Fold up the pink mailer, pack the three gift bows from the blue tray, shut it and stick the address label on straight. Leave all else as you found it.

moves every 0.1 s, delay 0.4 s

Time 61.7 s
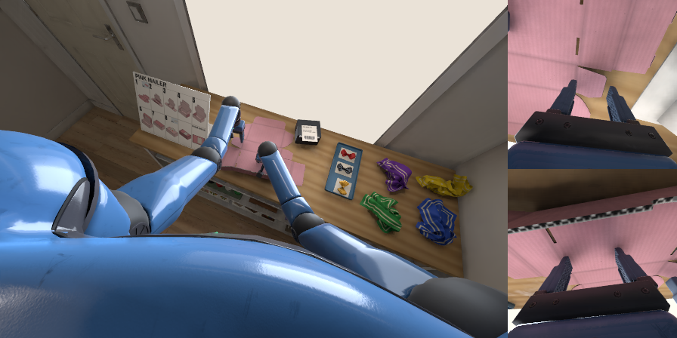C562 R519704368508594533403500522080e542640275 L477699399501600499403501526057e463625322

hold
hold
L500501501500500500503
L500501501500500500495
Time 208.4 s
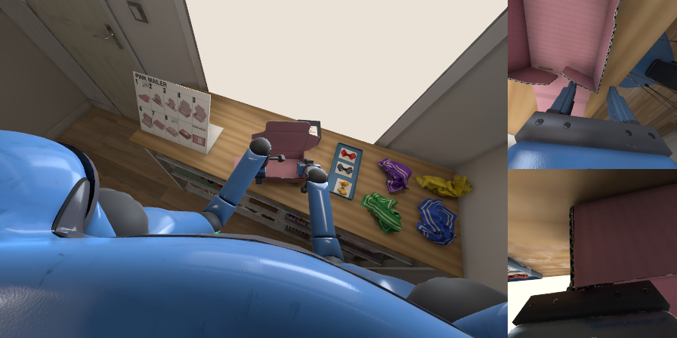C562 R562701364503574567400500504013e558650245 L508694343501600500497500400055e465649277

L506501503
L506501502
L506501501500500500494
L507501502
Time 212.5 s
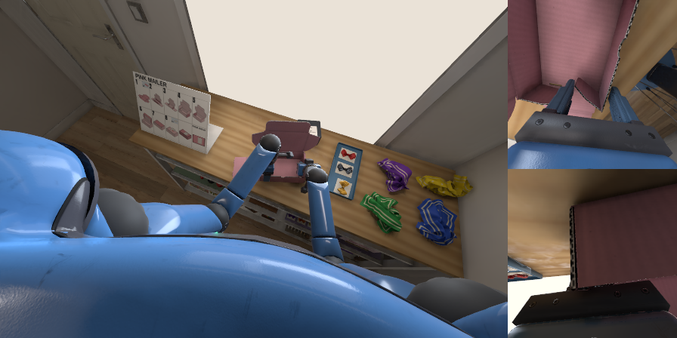C562 R562701364502574567400500504013e558650245 L516695348500600500496500400071e470646283

L494485501499510500503
L492491502499512500500
L490498503500513500500
L489501504500513501500
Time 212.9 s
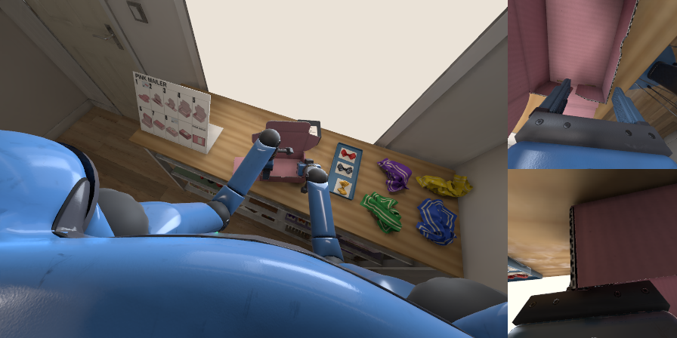C562 R562701364502574568400500504013e558650245 L514688350501600501491501400077e471646285

L489501505500513501500
L488500505500513500500
L487500505500513500503
L486500505500512500500
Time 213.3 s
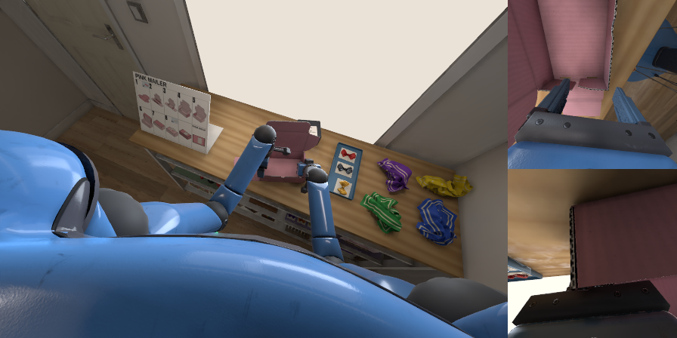C562 R562701364502574568400500504013e558650245 L510686351501600500472500404080e469646285

L486501506500512500504
L487501506500513501500
L487500505500513501500
L488500505500513500500
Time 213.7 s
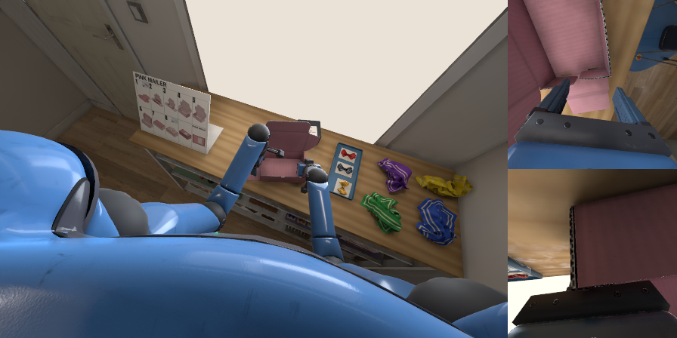C562 R562701364502574568400500504013e558650245 L505685352501600500456501410080e467646284

L489500505500512500500
L490500505500512500500
L491501506500513500503
L492503506500513500500
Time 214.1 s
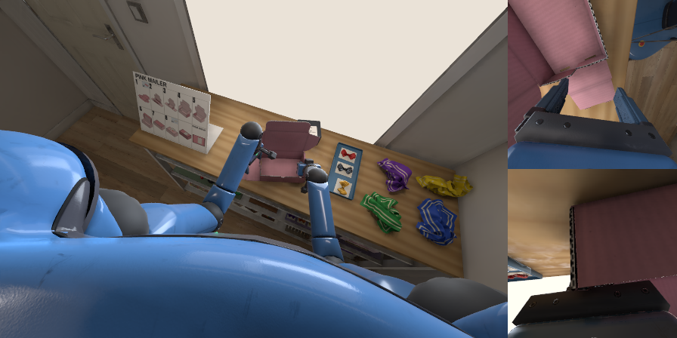C562 R562701364502574567400500504013e558650245 L499685354501600500439501421084e465647284

L492503507500513500500
L492504507500513500500
L492506508500512499504
L492507508500512499500
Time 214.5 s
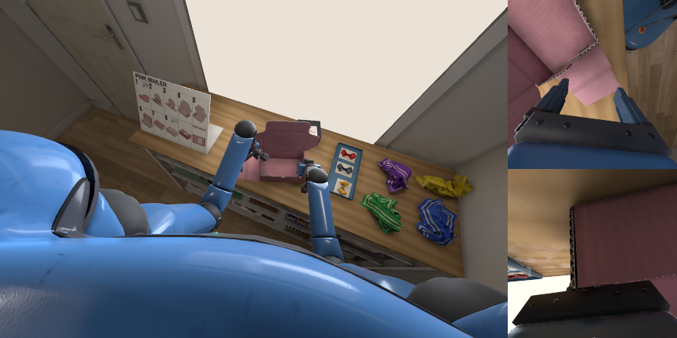C562 R562701364502574567400500504013e558650245 L494686356501600500425501434084e464647284

L492507507500513500500
L493509507501513500500
L494510507501512500500
L496510505500513500500
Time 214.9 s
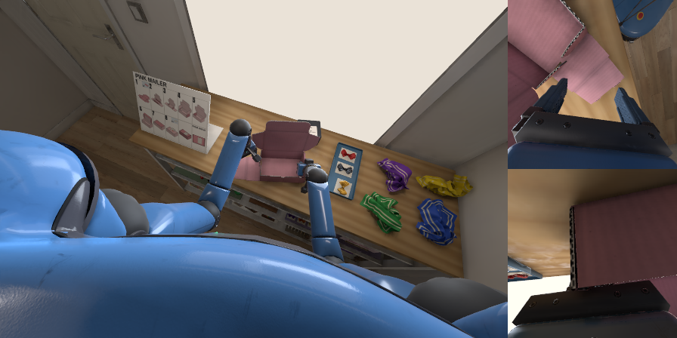C562 R562701364502574567400500504013e558650245 L490688359503600500412502452088e462647286

L497510505500513499505
L497510504500512499500
L498511503500512500500
L499513500500513500500
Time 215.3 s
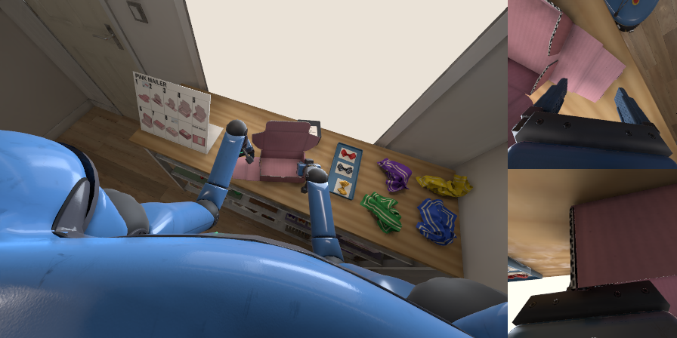C562 R562701364502574567400500504013e558650245 L487692362503600500404503471088e462646286

L500515498501512499497
L500515497501510499500
L499513497500508500500
L500509498500505500500
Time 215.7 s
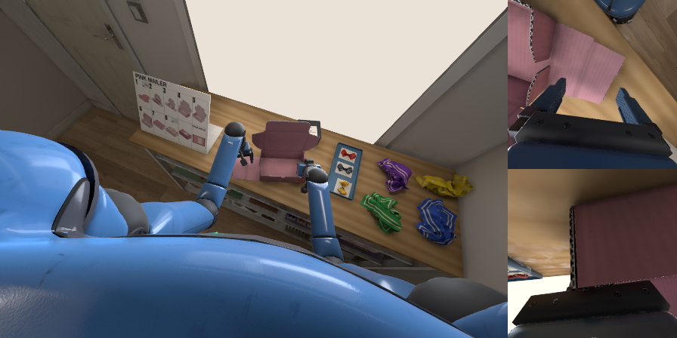C562 R562701364502574567400500504013e558650245 L486697362504600500401504490093e461646286

L501506499500503500500
L501503499500502500500
L500501500
hold
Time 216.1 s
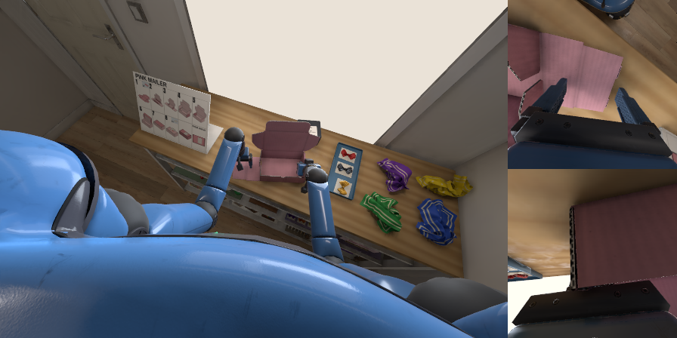C562 R562701364502574567400500504013e558650245 L485702361505600500400505502090e460647284

hold
L502503500
L502505499499499501500
L502505500
L503503501
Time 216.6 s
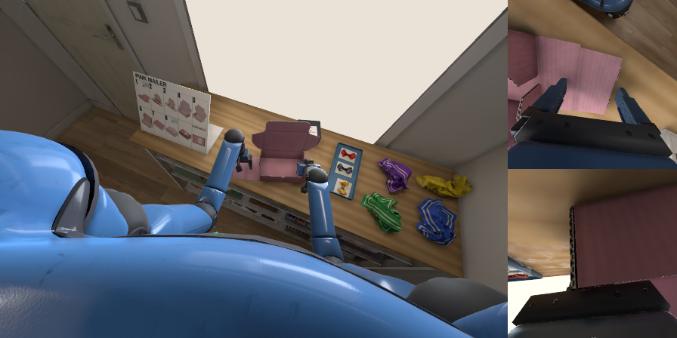C562 R562701364502574567400500504013e558650245 L485703360505600500400505504090e460647284

L504502501
L504502501
L504502500
L505502500
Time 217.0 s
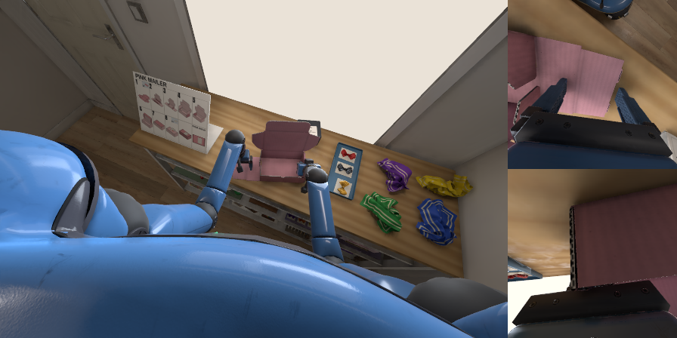C562 R562701364502574568400500504013e558650245 L486705360504600499400504503090e460647284

L505502500
L505502501
hold
hold
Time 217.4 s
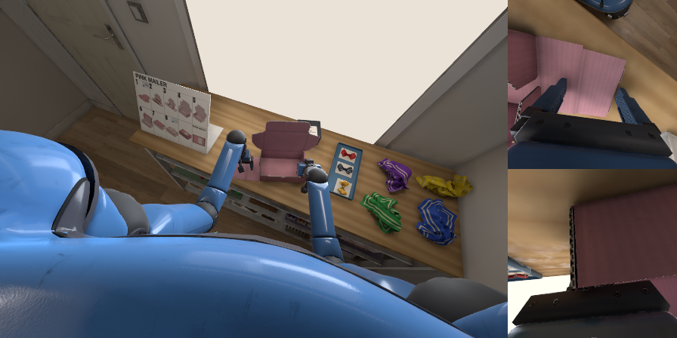C562 R562701364502574567400500503013e558650246 L487705360503600499400503503091e461647284

hold
hold
hold
hold
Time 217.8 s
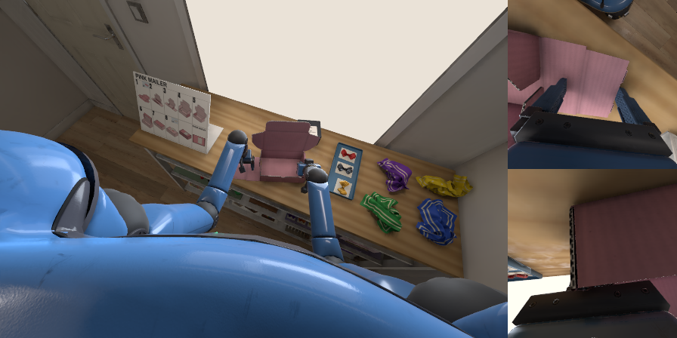C562 R562701364502574568400500504013e558650246 L488705360503600499400503503091e461647285

hold
L503502501
hold
L504502500
hold
L504501501
hold
L504499501
hold
L504498501
L504497501
L504496500
L504496500
